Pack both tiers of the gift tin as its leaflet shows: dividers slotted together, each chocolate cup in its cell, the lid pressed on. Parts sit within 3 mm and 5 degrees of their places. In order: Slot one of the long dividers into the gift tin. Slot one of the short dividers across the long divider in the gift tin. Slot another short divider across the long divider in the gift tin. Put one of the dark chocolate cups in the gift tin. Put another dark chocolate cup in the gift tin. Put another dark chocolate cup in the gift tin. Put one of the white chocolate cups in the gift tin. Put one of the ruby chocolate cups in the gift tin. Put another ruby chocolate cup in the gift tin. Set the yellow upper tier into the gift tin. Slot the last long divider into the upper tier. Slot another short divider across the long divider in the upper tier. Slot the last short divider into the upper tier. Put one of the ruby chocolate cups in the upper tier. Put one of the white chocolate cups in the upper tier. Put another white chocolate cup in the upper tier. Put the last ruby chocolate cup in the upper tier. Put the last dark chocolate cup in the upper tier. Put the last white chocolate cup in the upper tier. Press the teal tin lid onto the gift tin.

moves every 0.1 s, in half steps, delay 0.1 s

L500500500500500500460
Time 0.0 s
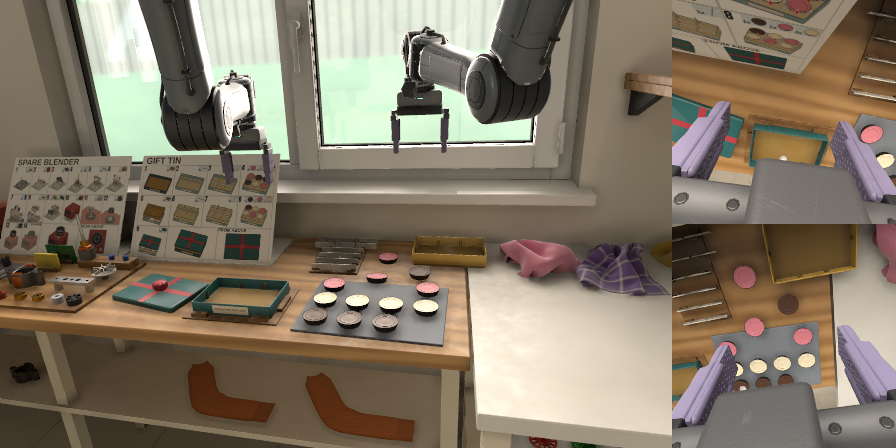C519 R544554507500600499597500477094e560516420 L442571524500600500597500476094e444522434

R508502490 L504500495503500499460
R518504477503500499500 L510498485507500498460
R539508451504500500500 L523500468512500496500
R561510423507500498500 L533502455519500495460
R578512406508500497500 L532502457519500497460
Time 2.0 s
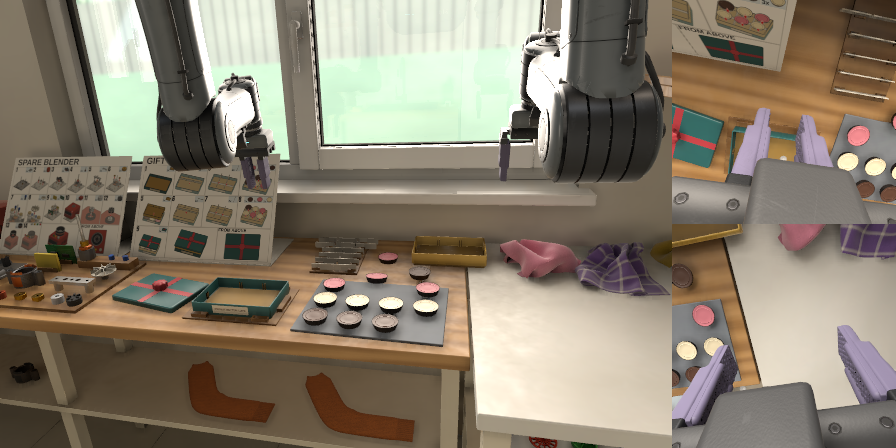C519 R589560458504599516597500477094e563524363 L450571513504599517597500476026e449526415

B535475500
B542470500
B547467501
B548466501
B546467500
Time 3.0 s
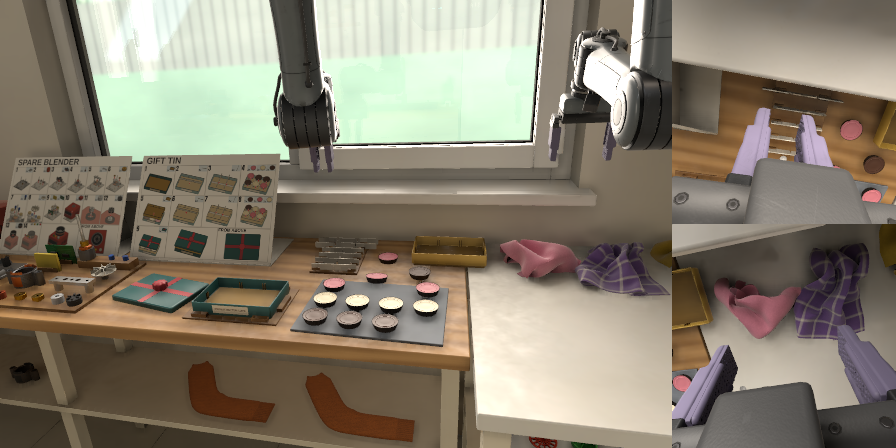C519 R626560491504599516597499477094e600524396 L487571547504598517597500477026e486526447

hold
hold
hold
hold
hold
hold
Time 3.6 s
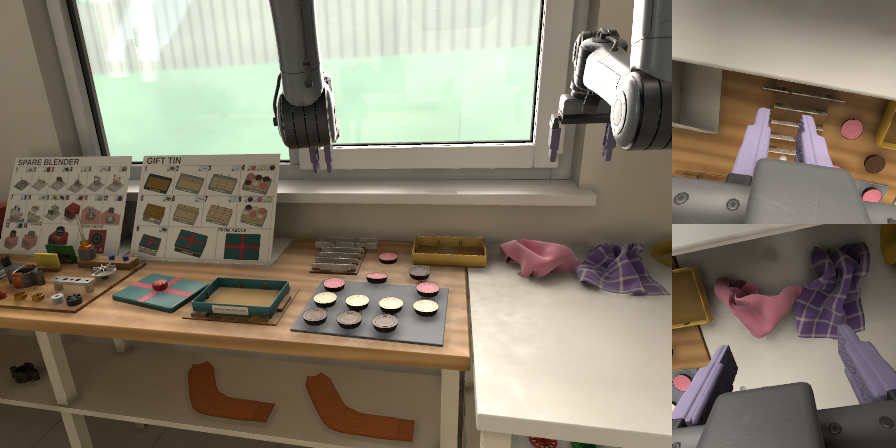C519 R626560491504599516597499477094e600524396 L486571546504598517597500477026e486526447

L500502500500498500500
L501504503498494499500
L503508503498492499500
L504510506497488501500
L505514504496484500500
L506516507496482499500
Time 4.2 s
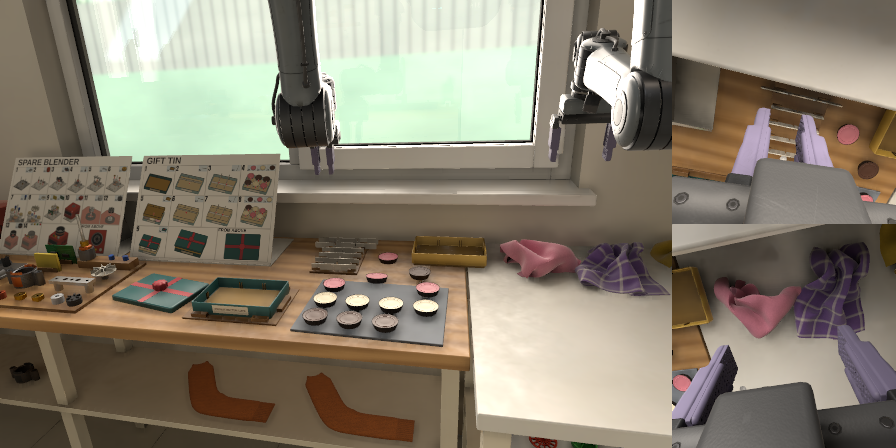C519 R626560491504599516597499477094e601524396 L487573547502599515599500484026e485526449

L507518505496480499500
L507520503496478500500
L507520503496476500500
L508522501496474500500e490498513
L510524497494472498500e488498515
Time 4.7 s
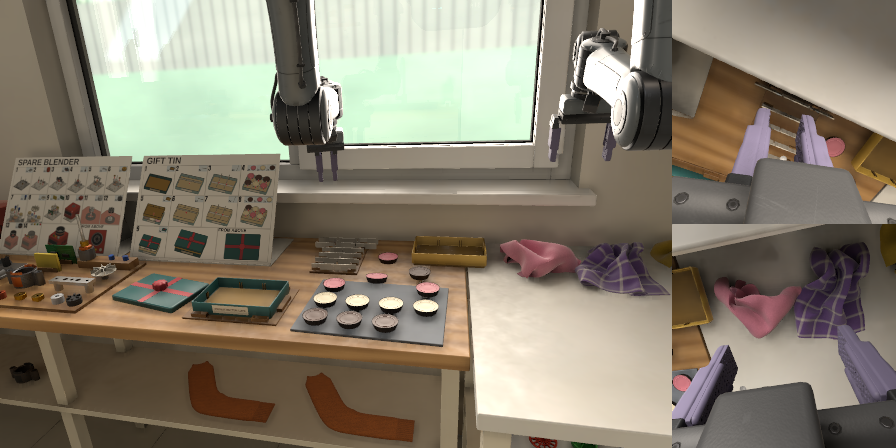C519 R626560491504599516597499477094e601524396 L489578548500599511600499506026e484525452

L509524493494472498500e488496515
L507522492494474498500e483494521
L506522490495474496500e482492525
L505520487495474496500e506500491
L506518485497476497500e470494527
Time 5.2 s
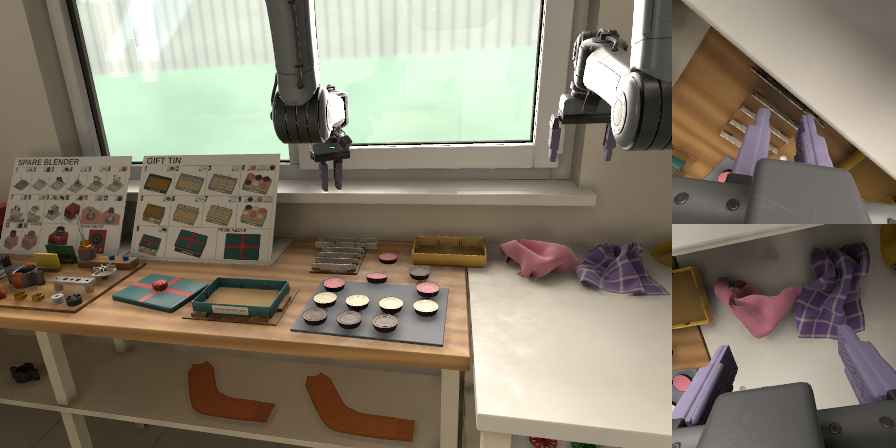C519 R626560491504599516597499477094e601524396 L491584546498600506596500529026e484525455

L500518483496478499500e465492540
L498516478494476498500e471492540
L498516467493474495500e481492531
L497514471493478495500e489494522
L499508487494488498500e497498512
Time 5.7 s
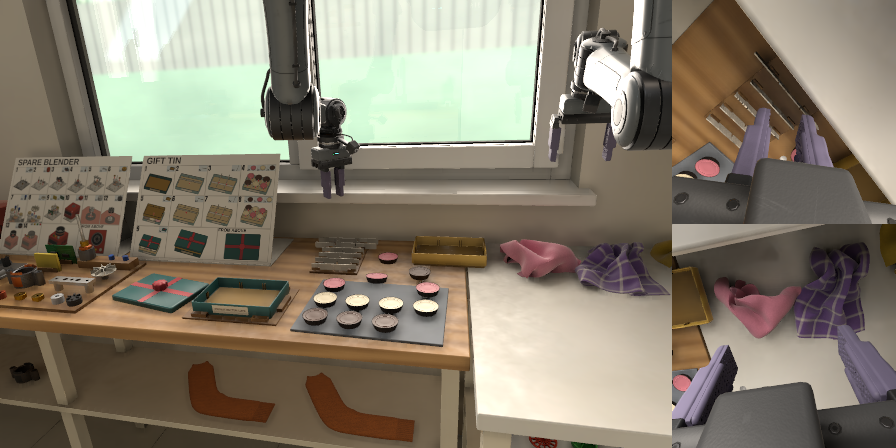C519 R626560491504599516597499477094e601524396 L492588542499600502587500549026e479524459

L502504494498494499500e502500507
Le501500503
L499502497498500499500
L500500500
hold
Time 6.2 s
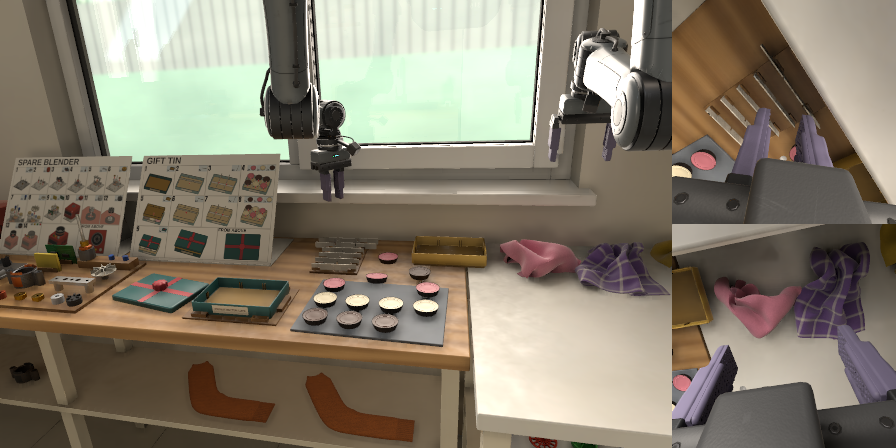C519 R626560491504599516597499477094e601524396 L492589541500600500585500552026e479524461

L500500500
L503506499502496501500
L504514500503488499500
L505528498505476498500
L509546495508460497500
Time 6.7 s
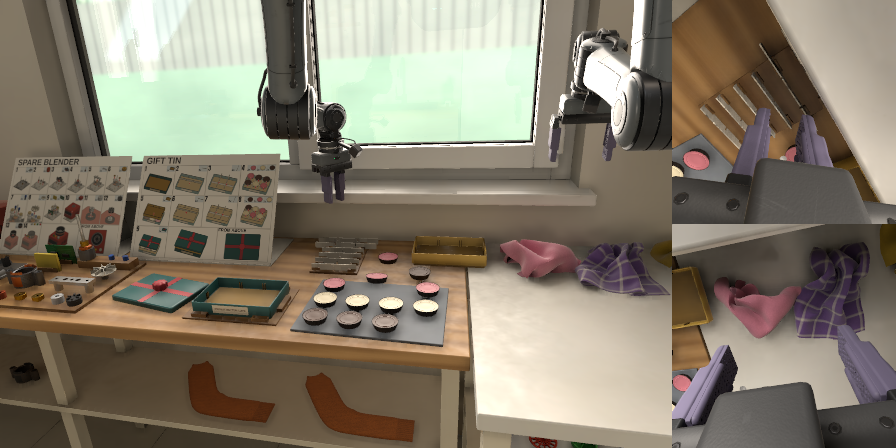C519 R626560491504599516597499477094e601524396 L493591541500600501582499558026e478524460

L509560493510446496500
L513570494511438494500
L515570495512438492500
L514562493512442492500
L511548494509454493500
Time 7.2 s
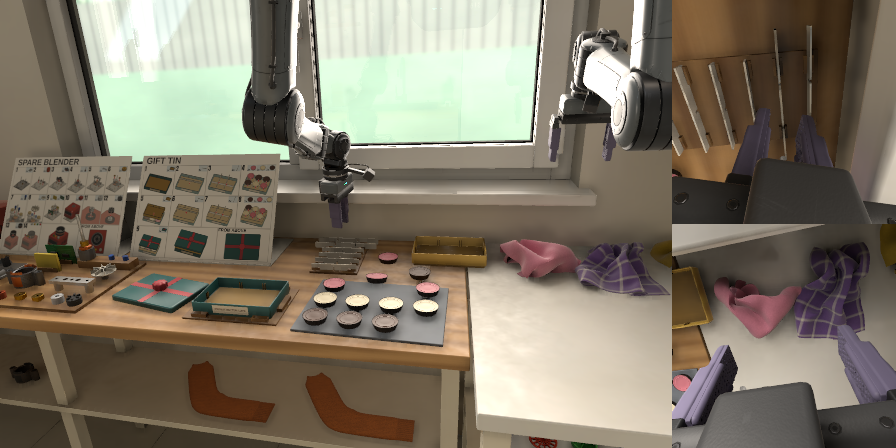C519 R626560491504599516597499477094e601524396 L496607540502600509546491588026e471524455

L510530497507472494500
L506514500503486497500
L503506499
hold
hold
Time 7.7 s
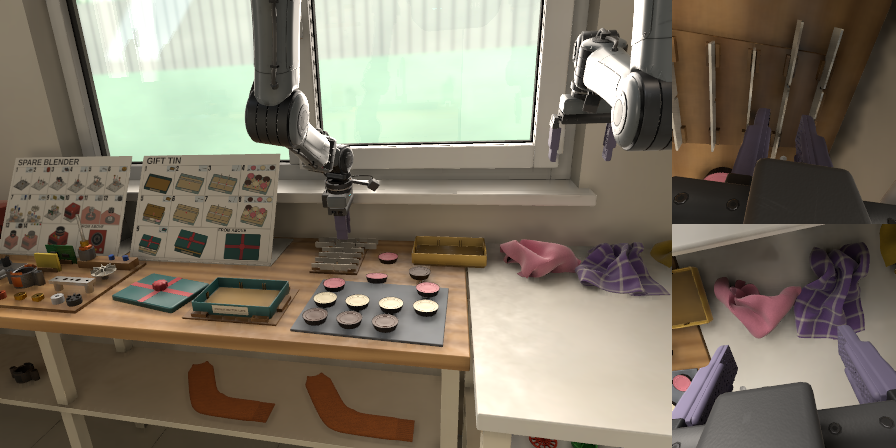C519 R626560491504599516597499477094e601524396 L498614539503599515523485596026e473525452

hold
L501516503
L503530503500498500500
L504534506
L504530506
L501518503
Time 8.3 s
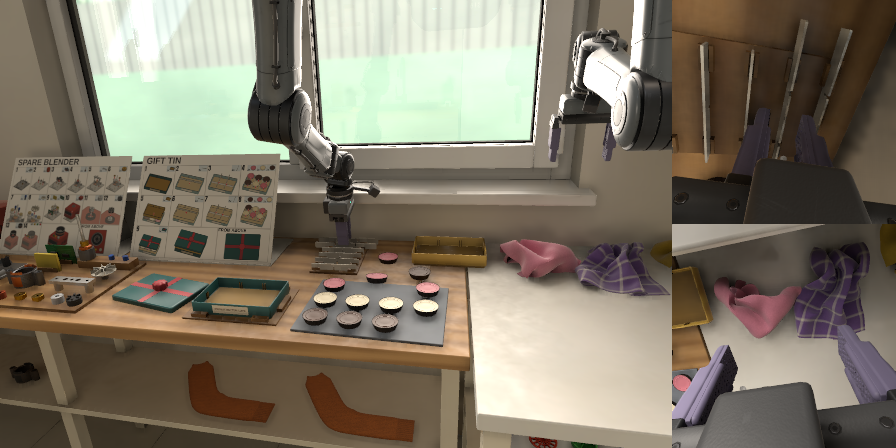C519 R626560491504599516597499477094e601524396 L499620540503599515522485596026e474524455

L500506500
hold
L500500500500500500474
hold
hold
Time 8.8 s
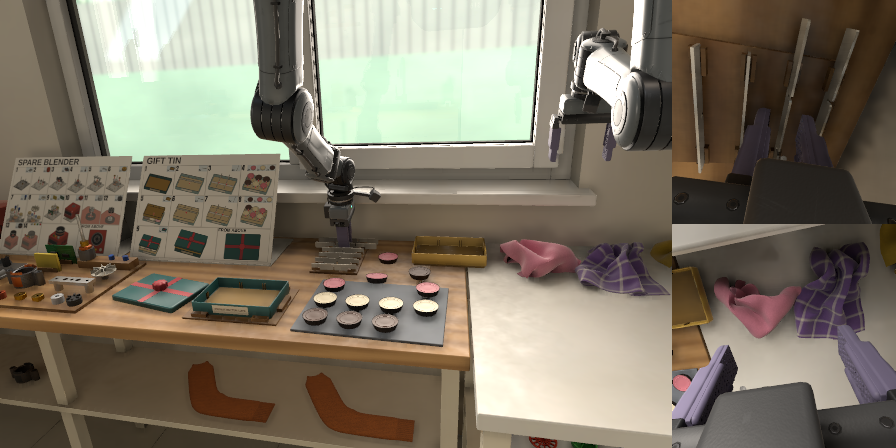C519 R626560491504599516597499477094e601524396 L499622540503599515522485596026e475524457

hold
hold
hold
hold
hold
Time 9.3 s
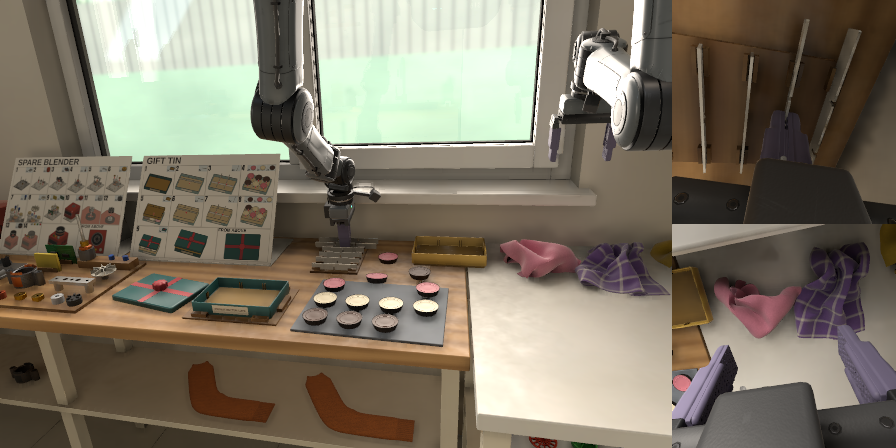C519 R626560491504599516597499477094e601524396 L499622540503599515522485596001e475524457

hold
hold
hold
hold
hold
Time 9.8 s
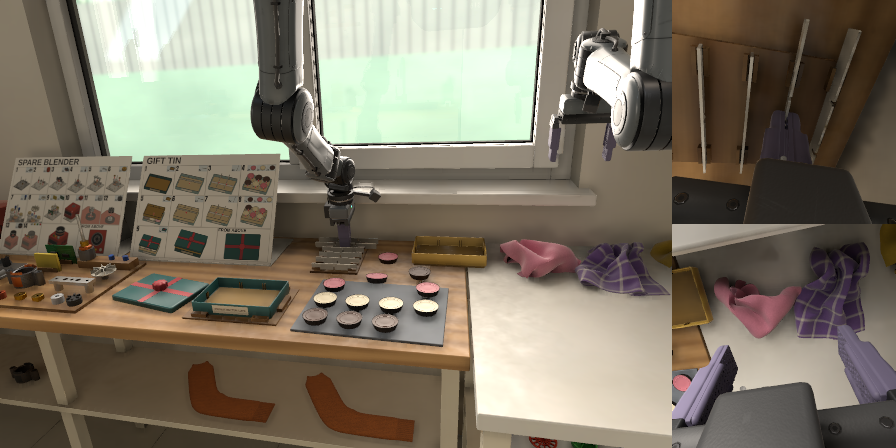C519 R626560491504599516597499477094e601524396 L499622540503599515522485596001e475524457

hold
hold
hold
L496500483493500502500e495498502
L492502467483500504500e497498501
